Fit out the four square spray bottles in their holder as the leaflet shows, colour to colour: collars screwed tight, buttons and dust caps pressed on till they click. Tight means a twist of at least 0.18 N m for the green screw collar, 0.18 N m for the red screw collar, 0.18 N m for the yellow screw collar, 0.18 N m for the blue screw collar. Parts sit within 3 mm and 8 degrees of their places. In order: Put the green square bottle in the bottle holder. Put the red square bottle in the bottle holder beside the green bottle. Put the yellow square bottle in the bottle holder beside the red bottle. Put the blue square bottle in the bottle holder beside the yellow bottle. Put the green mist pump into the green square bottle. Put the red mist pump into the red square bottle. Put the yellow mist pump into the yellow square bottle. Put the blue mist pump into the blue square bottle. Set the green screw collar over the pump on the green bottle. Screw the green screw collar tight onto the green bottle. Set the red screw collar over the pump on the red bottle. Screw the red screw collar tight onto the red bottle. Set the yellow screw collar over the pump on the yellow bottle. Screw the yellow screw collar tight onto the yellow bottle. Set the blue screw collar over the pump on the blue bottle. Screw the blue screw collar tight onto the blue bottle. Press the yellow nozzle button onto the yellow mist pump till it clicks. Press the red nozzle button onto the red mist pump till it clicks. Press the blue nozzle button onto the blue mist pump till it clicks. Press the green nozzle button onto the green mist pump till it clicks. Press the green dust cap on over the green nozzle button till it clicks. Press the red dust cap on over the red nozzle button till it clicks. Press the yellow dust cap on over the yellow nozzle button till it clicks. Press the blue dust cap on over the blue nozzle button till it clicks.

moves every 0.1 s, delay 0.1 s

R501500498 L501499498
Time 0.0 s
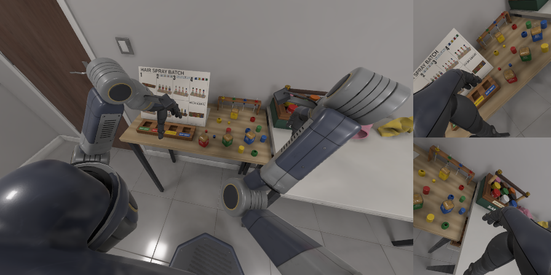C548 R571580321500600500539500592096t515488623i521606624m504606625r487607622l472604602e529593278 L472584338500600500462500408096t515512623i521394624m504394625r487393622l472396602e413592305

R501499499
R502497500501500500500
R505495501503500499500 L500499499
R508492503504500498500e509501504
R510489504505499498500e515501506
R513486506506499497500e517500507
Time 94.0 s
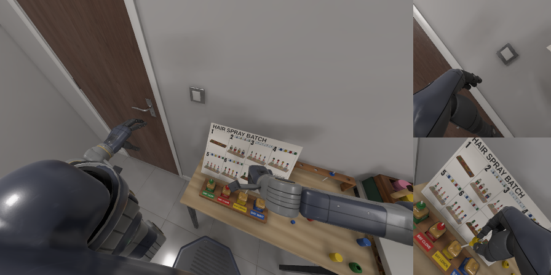C548 R547630303503600500511500599001t515536625i516558626m507545565r490543557l478541552e620574258 L433609347526571566474571434096t515512623i521394624m504394625r487393622l472396602e458634257

R500500498
hold
R500501499
R499507500
R499515500
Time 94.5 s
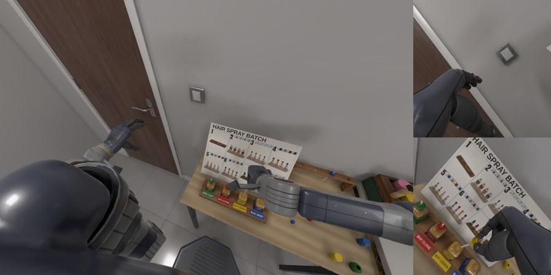C548 R547631303502600500511500599001t515536625i516558626m507545565r490543557l478541552e620574258 L433609347526571566474571434096t515512623i521394624m504394625r487393622l472396602e458634258

R500521499
R501524498
R501525498e501511495
R501524499e500510496
R501521499e500508497
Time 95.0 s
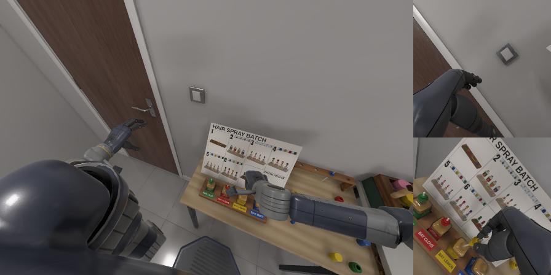C548 R547642303502600500511500599001t515536625i516558626m507545565r490543557l478541552e619580256 L433609347526571566474571434096t515512623i521394624m504394625r487393622l472396602e457634258

R501518499e499507498
R500515499e499507498
R500511499e499506498
R500507498e500503499
R500504499
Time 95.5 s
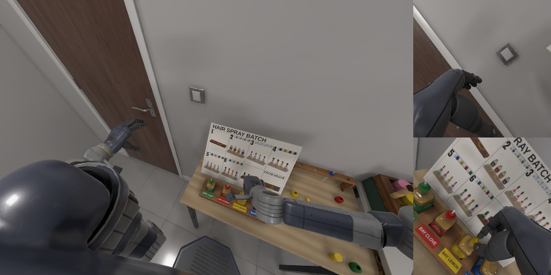C548 R547652303502600500511500599001t515536625i516558626m507545565r490543557l478541552e618585255 L433609347526571566474571434096t515512623i521394624m504394625r487393622l472396602e458634258

R499502499
hold
hold
hold
R500499499t501505499i501495499
R499498499t500499500i500499500
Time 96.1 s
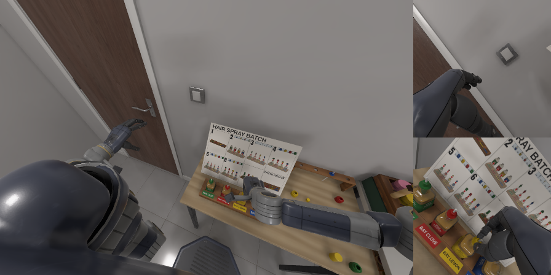C548 R547653303502600500511500599001t515536625i516558626m507545565r490543557l478541552e617585255 L433609347526571566474571434096t515512623i521394624m504394625r487393622l472396602e458634258

Rt500498500i500501500
R500498499t500497500i500502500
R500493499t500497500i499504500
R501487499t500494499i499507499m500500502r500499502l500500502
R508485498t500493499i499507499m500498504r500498503l500500503
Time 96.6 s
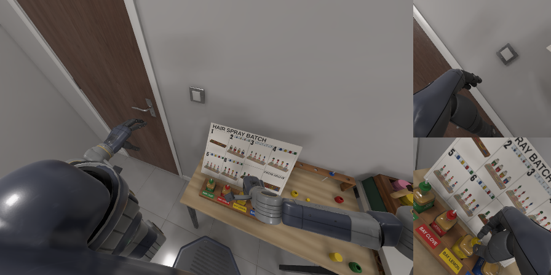C548 R547651303502600500511500599005t515532625i516561626m507545565r490543557l478541552e618585256 L433609347526571566474571434096t515512623i521394624m504394625r487393622l472396602e457634258

R518487497m500499503r500498504l500500503
R531490498t500498500m500498504r500497504l501498504e521479474
R541492498500501501500m500499504r500498503e524473465
R548496499r500500502l501499503e521473460
R551498501500502500500m499500502r500500502l500500502e518473460
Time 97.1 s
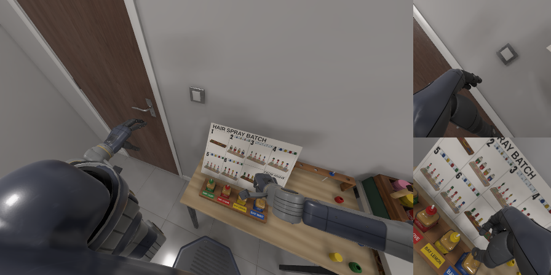C548 R559645303502600500511500599014t515526624i515568625m507542571r490539563l479539557e626576245 L433609347526571566474571434096t515512623i521394624m504394625r487393622l472396602e458634257

R553499504m499501502e513474463
R553499506500502501500r500500502e509474467
R553498508r500501501e505472476
R553497509501502500500m500501501e502471484
R551497509501502500500r500501501
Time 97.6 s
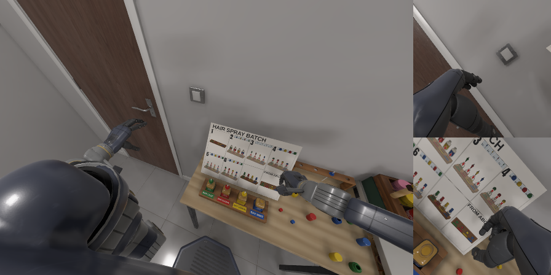C548 R588645306501600500514500599014t515526624i515568626m506543573r490539565l479539559e632561227 L432609347526571566474571434096t515512623i521394624m504394625r487393622l472396602e457634258

R550498509500502500500
R549499511500502500500
R549500512500502500500
R549500514500502500500e495482517
R549500516500502500500e499499509
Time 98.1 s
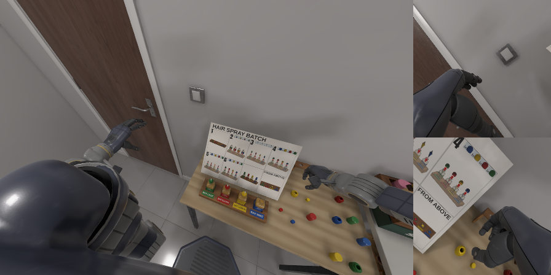C548 R616644312501600500518500598015t515526624i515568626m506544574r490540566l479539559e631546227 L432609347526571566474571434096t515512623i521394624m504394625r487393622l472396602e457634258

R549500518501502500500e504523499
R548501518501502500500e505536496
R549501517500502500500
R548501517
R543502517500501500500
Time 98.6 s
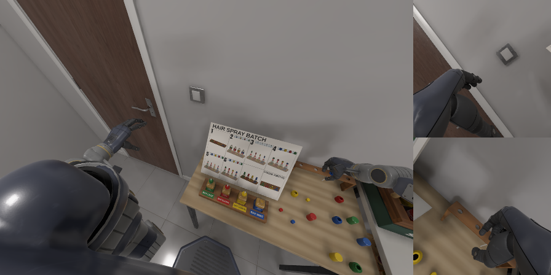C548 R643644323500600500522500598015t515526624i515568626m506544574r490540566l479539559e632557228 L432608347526571566474571434096t515512623i521394624m504394625r487393622l472396602e457634258

R537503515
R527505511
R516507506
R507504502
R502500500
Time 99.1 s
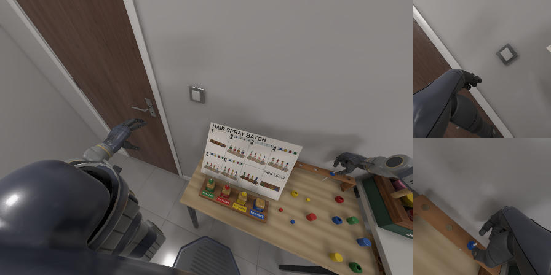C548 R661647330499600500523500597015t515526624i515568626m506544574r490540566l479539559e629571236 L432609347526571566474571434096t515512623i521394624m504394625r487393622l472396602e457634257

hold
hold
R499506499t500501500i500499500
R499513499t500505499i500495499m500500499r500500499e497506505
R499515499500501499500t500502500i500497500m500500501r499500500
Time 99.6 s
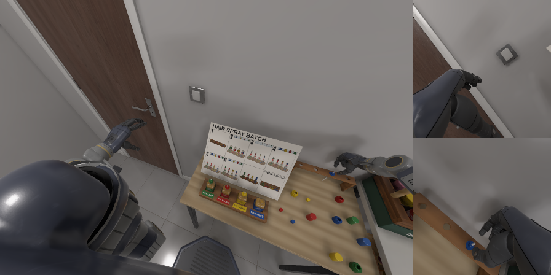C548 R662649330500600500523500597014t515526624i515568626m506544574r490540566l479539559e629573237 L432608347526571566474571434096t515512623i521394624m504394625r487393622l472396602e457634258

R500512498t500504499i500496499m500499500r500500499
R499510498t500499500i500501500m500500501r500500501
R499506498i500501500
hold
hold
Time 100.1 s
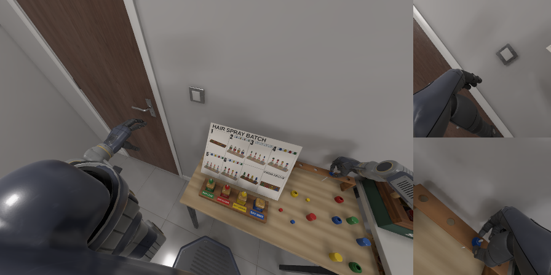C548 R662656330500600500524500597010t515529624i515565625m506543574r490540566l479539559e628576238 L432609347526571566474571434096t515512623i521394624m504394625r487393622l472396602e457634258

hold
R500498500t500504500i500496500r500500499
hold
R500499499t500504500i500496500
R499500498t500503500i500496500
Rt500503500i500496500
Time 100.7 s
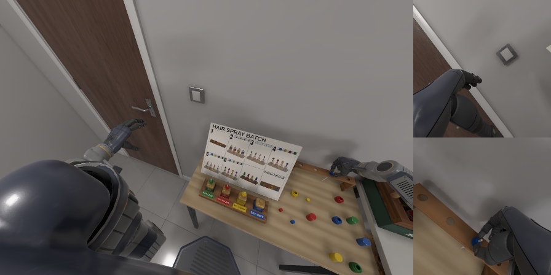C548 R662656330501600500524500597005t515532624i516561625m506544574r490540566l479539559e628576238 L432609347526571566474571434096t515512623i521394624m504394625r487393622l472396602e457634258

R499500499t500503500i501496500
Rt500503500i501495500
Rt500502499i500497499
R499498499t500506498i500494497m500500497r500500497l500500498
R499494500i501494497
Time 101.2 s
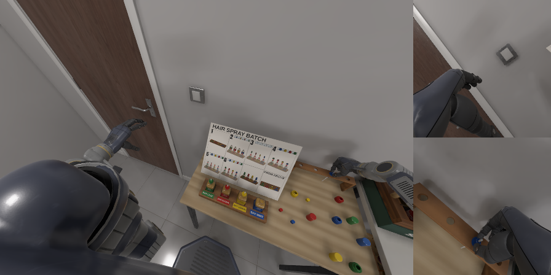C548 R662656330501600500524500597002t515534624i516558626m506544574r490540566l479539559e628577238 L432609347526571566474571434096t515512623i521394624m504394625r487393622l472396602e457634258

R500488500t501507498i501493498m500500497r500500497l501500497
R500480500m500500497r500500497
R500474499m500500497r500500497l501501498
R500473499i501494498m500500497r500500497l500500498
R500476499e503484499
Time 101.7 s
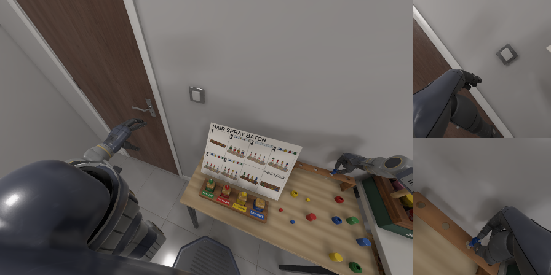C548 R663647330501600500524500597001t515535624i516557625m506544569r490540561l479540555e629572237 L432609347526571566474571434096t515512623i521394624m504394625r487393622l472396602e457634258

R499485499m500500497r500501498l500500498
hold
hold
Rm500500498r499501499l500501499
R500498499
R500490499
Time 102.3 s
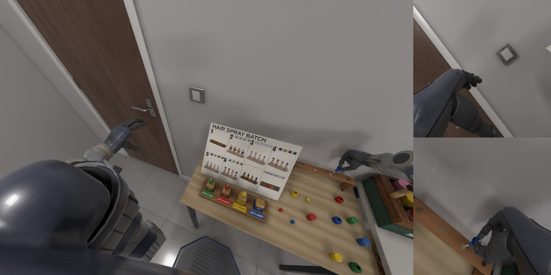C548 R663642330501600500524500597001t515535624i516557625m506544565r490541558l479541553e630567236 L432609347526571566474571434096t515512623i521394624m504394625r487393622l472396602e457634258

R499481498
R496478497
R491479496
R481483494e503480489
R470488490e502474487
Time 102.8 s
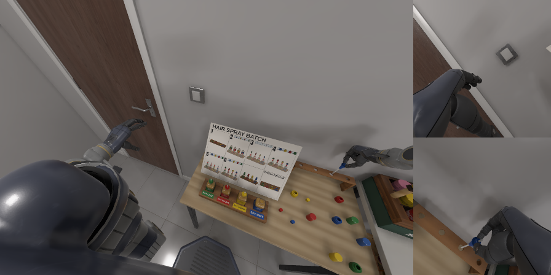C548 R660633329501600500524500597001t515535624i516557625m506544565r490542558l478541552e631562233 L432609347526571566474571434096t515512623i521394624m504394625r487393622l472396602e457634258

R459489486
R451490482
R449492481
R448496482500499501500e499486486
R448497483e501499485
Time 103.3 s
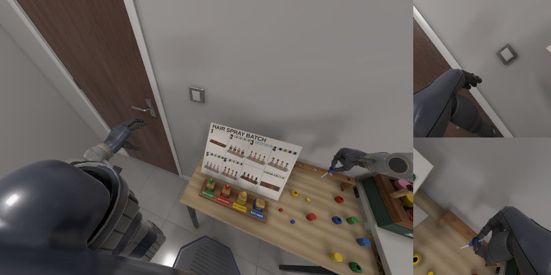C548 R637628321501600500523500597001t515535624i516557625m506544565r490542558l478541552e631544225 L432609347526571566474571434096t515512623i521394624m504394625r487393622l472396602e457634258

R448497482e501505487
R447497483e501505492
R446497484
R445496484
R446495482
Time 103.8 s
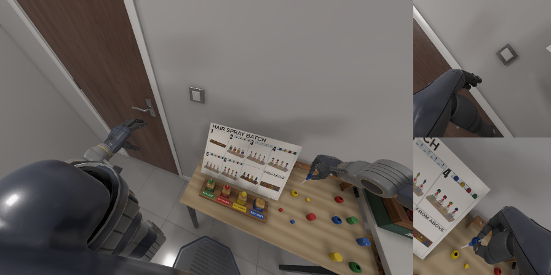C548 R608627311501600500523499597001t515535624i516557625m506544565r490542558l478541552e632545219 L432609347526571566474571434096t515512623i521394624m504394625r487393622l472396602e457634258

R448496482e500506512
R450498482e501507516
R449499482e501512522
R449501482e500515529
R455503483e497515533
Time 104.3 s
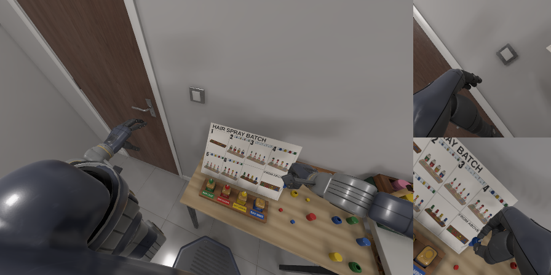C548 R580625302500600501523499597001t515535624i516557625m506544565r490542558l478541552e632550225 L432609347526571566474571434096t515512623i521394624m504394625r487393622l472396602e457634258

R463506485500499500500e495515531
R475509490
R486511494
R495507496499500500500
R499502498
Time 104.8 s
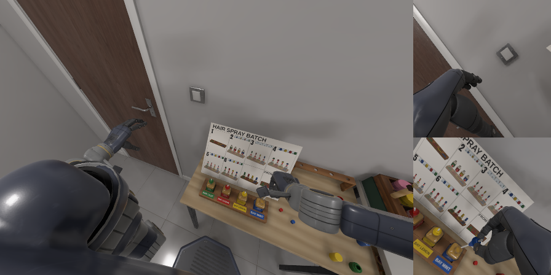C548 R565629296500600501522499597001t515535624i516557625m506544565r490542558l478541552e630559239 L433609347526571566474571434096t515512623i521394624m504394625r487393622l472396602e457634258

hold
hold
R500507499
R500516498
R501522498501500500500
R501525499e499517500
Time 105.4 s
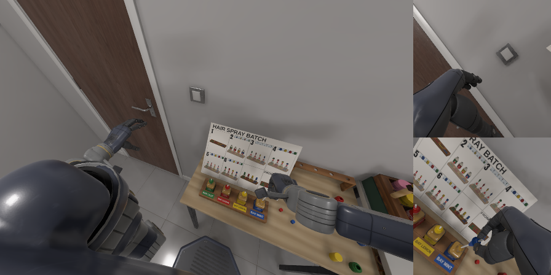C548 R565633296500600500522500597001t515535624i516557625m506544565r490542558l478541552e630562240 L433609347526571566474571434096t515512623i521394624m504394625r487393622l472396602e457634258

R500526498e499515501
R500524498
R499521499
R498518499
R499515499
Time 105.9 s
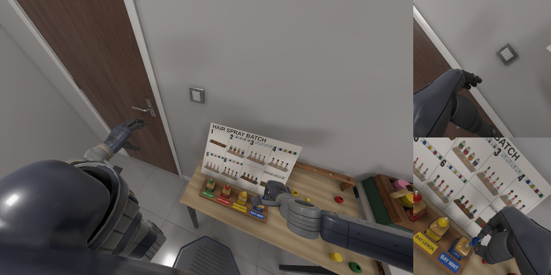C548 R565647296500600501522499597001t515535624i516557625m506544565r490542558l478541552e629571240 L432609347526571566474571434096t515512623i521394624m504394625r487393622l472396602e457634258

R500512499
R500508499
R499505499
hold
hold
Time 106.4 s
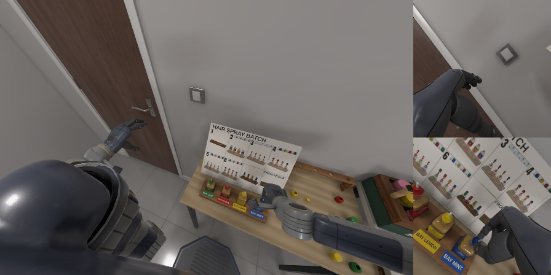C548 R565653296500600501522499597001t515535624i516557625m506544565r490542558l478541552e628576239 L432609347526571566474571434096t515512623i521394624m504394625r487393622l472396602e457634258

hold
Re500505496
Re499518485
Re497529476
Re494533472
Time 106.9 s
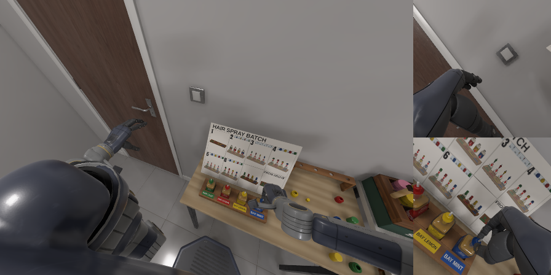C548 R565653296500600501522499597001t515535624i516557625m506544565r490542558l478541552e628580236 L433609347526571566474571434096t515512623i521394624m504394625r487393622l472396602e457634257

Re491533472
Re488533474
Re485532475
Rt501506499i500495499e483530476
R500499499t500502500i500498500e488519485
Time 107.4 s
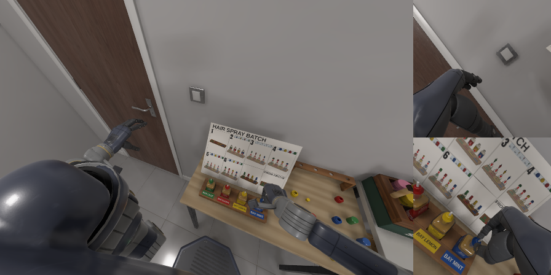C548 R565653296500600501522499597001t515535624i516557625m506544565r490542558l478541552e622598222 L432609347526571566474571434096t515512623i521394624m504394625r487393622l472396602e457634258

R500498499t500499500i500501500
Rt500498500i500501500
R500498500t500497499i500503499
R500492499t500496500i499504500
R500484498t500494500i499507500m500500502r500499503l500500502
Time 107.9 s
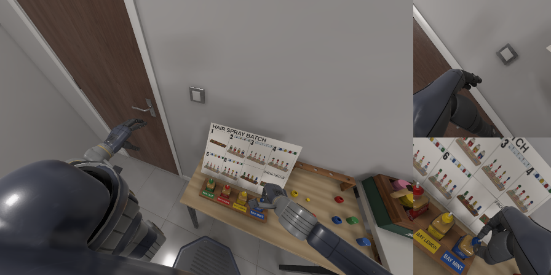C548 R565652296500600501522499597004t515533624i516559625m506544564r490542558l478541552e620602218 L433609347526571566474571434096t515512623i521394624m504394625r487393622l472396602e457634258

R504479495500498500500i499506500m500498504r501497503l500499503
R512477491500496500500i500504500m500499507r500499506
R525479483500493500500r500500504
R535482475500490500500m500501504r500501503l500500502
R540485470500489500500m500500502r500500502
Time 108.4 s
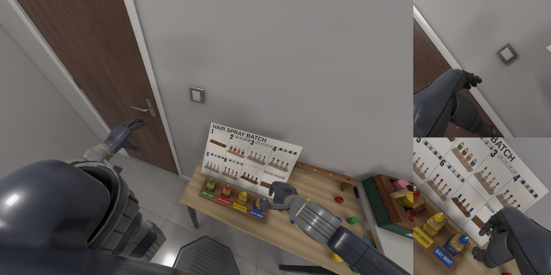C548 R571642292501600501516499599013t515527624i515567625m507543571r490540563l478540555e625593211 L433609347526571566474571434096t515512623i521394624m504394625r487393622l472396602e458634257

R540487470499489500500m500500502r500500502e504431445
R538490473499489500500l500500502e498426459
R535492478500490501500m500501501
R528494483500494501500
R520496488500497500500l501500501
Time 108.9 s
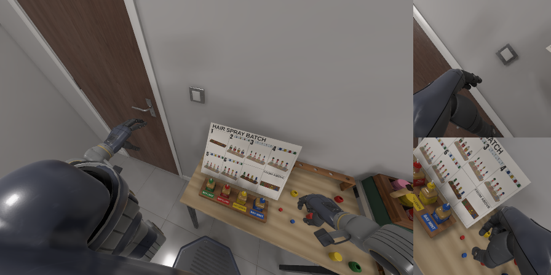C548 R592635278500600500495500600013t515527624i515567625m507543574r490540566l478540558e626557186 L433609347526571566474571435096t515512623i521394624m504394625r487393622l472396602e457634258

R509499493
Rl501499501
R499499498
hold
hold
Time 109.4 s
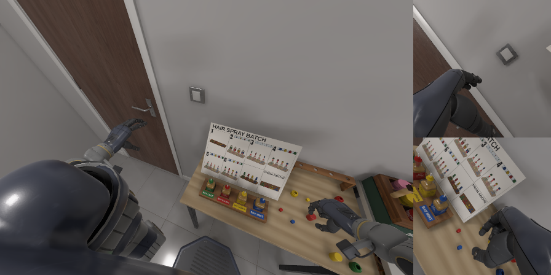C548 R598634275500600500493500600014t515527624i515567625m507544574r490540566l479539560e623546184 L433609347526571566474571434096t515512623i521394624m504394625r487393622l472396602e457634258

hold
Rt500496501i500505501m499500504
Rt500485502i501517502m499503520
Rt500472501i504527501m498524541
Rt500469499i504529498m498547545
Rt500476497i506520497m500557528
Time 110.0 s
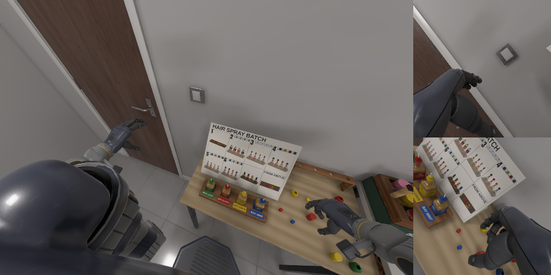C548 R598634275500600500493500600052t515506626i518590627m504556608r490540566l479539560e623546184 L433609347526571566474571434096t515512623i521394624m504394625r487393622l472396602e457634258

Ri505511497m502535508
Rm502518499
Rm501507499
hold
Re499508495
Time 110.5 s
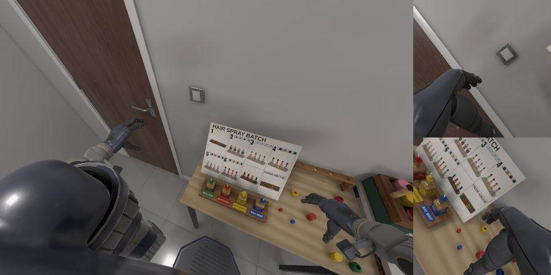C548 R598634275500600500493500600096t515488623i523606624m506606625r490540566l479539560e624546184 L433609347526571566474571434096t515512623i521394624m504394625r487393622l472396602e457634258

Re498515490
R500500499t500501500i500497501m500498500e497519491
R504498496t500509501i500485501m500490500e496505491
R508496492t500515501i500484501m500488500
R516500488500497500500t500515501i500488500m500488500
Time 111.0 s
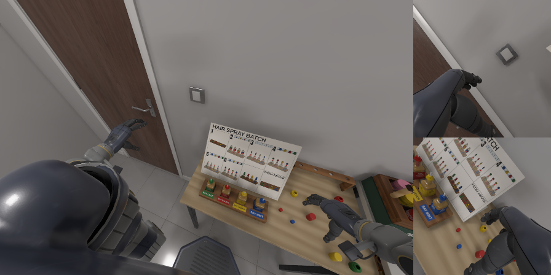C548 R599634274500600500493500600089t515494624i523595625m506600625r490540566l479539560e622552180 L433609347526571566474571434096t515512623i521394624m504394625r487393622l472396602e457634258

R524507484500495500500t500513500i500488500m500488500
R531512482500494500500t500513500i500488500m500488500
R533514480501492500500t500506500i500495500m500488500
R534516478501491500500t500505500i500496500m500495500
R537518475500490499500t500503500m500495500e486540481
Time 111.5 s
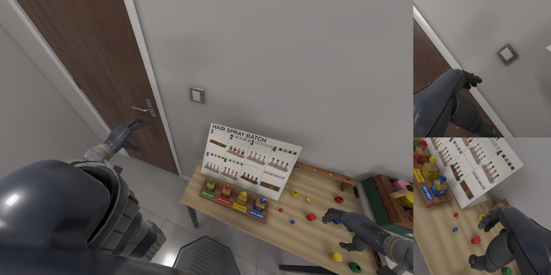C548 R615640265500600500482500598053t515512624i523580625m506581625r490540566l479539560e617551172 L433609347526571566474571434096t515512623i521394624m504394625r487393622l472396602e457634258

R538521474500489499500t500503500e492531492
R537525475500489500500e497527499
R535527477500489500500t500499500e500525503
R532528476500489499500t500502500i500499500m500498500e502525507
R529530477500489499500t500501500m501500500e503525510
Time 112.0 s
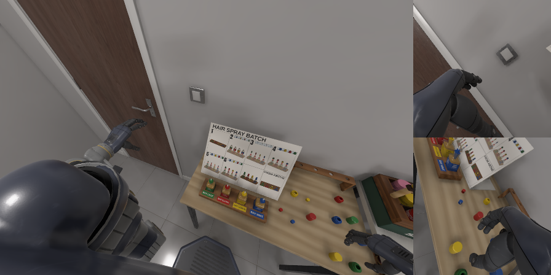C548 R635653252500600501463499593048t515515624i523578625m506577625r490540566l479539560e613569168 L433609347526571566474571434096t515512623i521394624m504394625r487393622l472396602e457634258

R525532481500491499500e505525514
R519532486499494499500m500501500e506521515
R510526491499496499500e504516512
R503518495e501512507
R500508498e501505503
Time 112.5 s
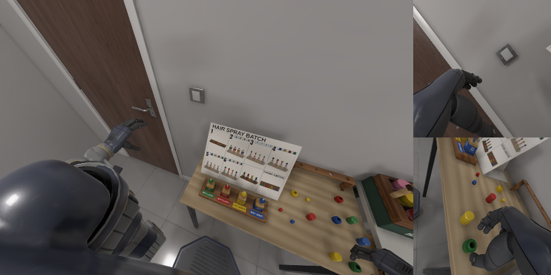C548 R645669244500600501451499587046t515516624i523577625m506577625r490540566l479539560e614582174 L432609347526571566474571434096t515512623i521394624m504394625r487393622l472396602e457634258

hold
R499499499500500500500
hold
hold
R500506500t500501500m500499500
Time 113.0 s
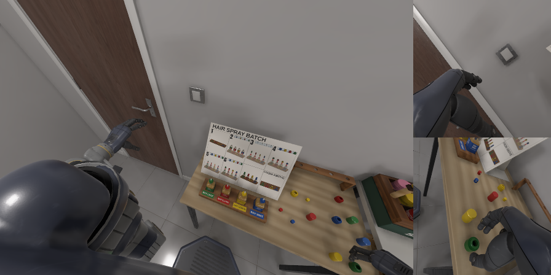C548 R646670244500600501451499587046t515516624i523577625m506577625r490540566l479539560e615583175 L433609347526571566474571434096t515512623i521394624m504394625r487393622l472396602e457634258

R500512499t500506500i500498500m500497500r500500499l500500499
R499513500t500503500r500501500l500501500
R499511500499500499500t500504500i500498500l500500499
R499509500t500499500r500500501l500500501
R500506499
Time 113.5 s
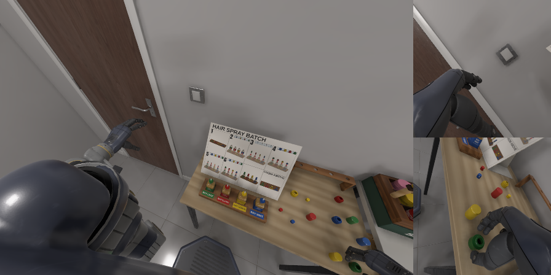C548 R646676244501600500451500587040t515520624i523575625m506575625r490541566l479539559e615586177 L432609347526571566474571434096t515512623i521394624m504394625r487393622l472396602e457634258

Rt500499500
hold
R499499499
hold
Rt500504500i500496500m500496500
R499500499t500512500i500488500m500488500
R499501498t500503500i500496500m500497500
R499502498t500506499i500498499m500497499r500500499l500500499
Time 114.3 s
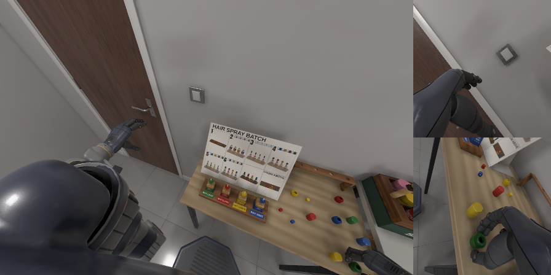C548 R646677244501600500451501587031t515524625i523570626m506570626r490540566l479539560e615587178 L433609347526571566474571434096t515512623i521394624m504394625r487393622l472396602e457634258

Rt501511497i500496499m500496498r500500497l500500497
Rt501515496i499493498m500493497l501500497
Rm500493498r500500497
R499500499r500500497l501501498
Rr500500497l501500498
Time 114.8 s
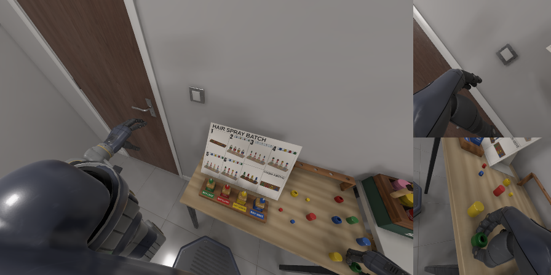C548 R646678243501600500451500587023t515529624i523566625m506567625r490540563l479539557e614588178 L433609347526571566474571434096t515512623i521394624m504394625r487393622l472396602e457634258

Rr500500497l500500498
Rr500500497l500500498
hold
Rr500501497l500501498e491514499
Re484525499
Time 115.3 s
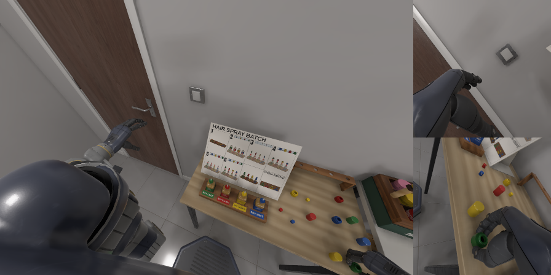C548 R646678243501600500451500587023t515529624i523566625m506567625r490540559l479540554e614588178 L433609347526571566474571434096t515512623i521394624m504394625r487393622l472396602e457634258

Re483527501
Rr499501499l500501499e484526503
Re484525506
R500499500e484525509
Ri500494499r500502499l500500499e485524511
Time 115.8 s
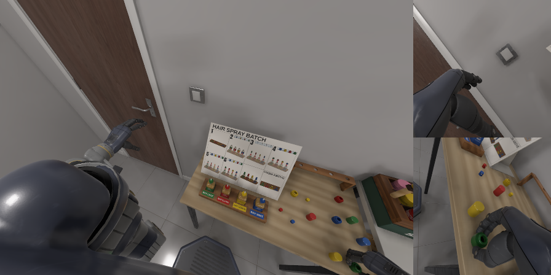C548 R646678243501600500451500587023t515529624i523566625m506567625r490541557l478541552e605602179 L433609347526571566474571434096t515512623i521394624m504394625r487393622l472396602e457634258

Re486523512
Re487520513
hold
hold
hold
